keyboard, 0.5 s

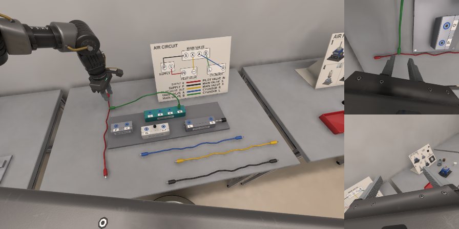R 562 153 255, 36 21 91, 92 5 -38, 110. L -308 528 492, -5 100 2, -11 1 -99, 34. Base. Head 5 54. Camera 656, 0 81 58, 100 0 0

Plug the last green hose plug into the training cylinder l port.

L> a11 f29 w10 k1
